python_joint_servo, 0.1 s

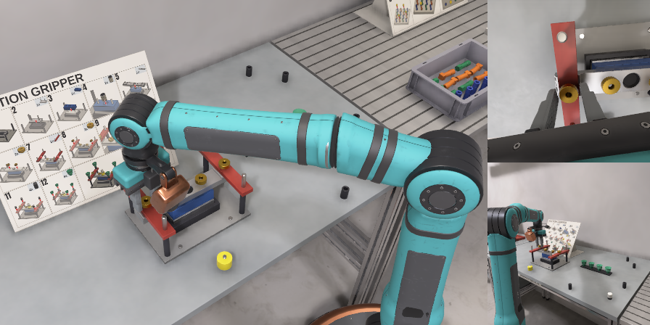R joints -37 1 98 0 81 -151, 543 369 121, 0 1 -100, 15 -99 -1, 34. Base. Camera -172 696 1031, 54 -45 -72, -60 -80 4
arm.servo_j([-0.652, 0.016, 1.704, 0.004, 1.415, -2.639])
arm.gripper.move(0.034)
base.move(0.000, 0.000, 0.000)

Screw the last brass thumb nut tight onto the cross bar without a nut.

arm.servo_j([-0.652, 0.017, 1.702, 0.003, 1.418, -2.675])
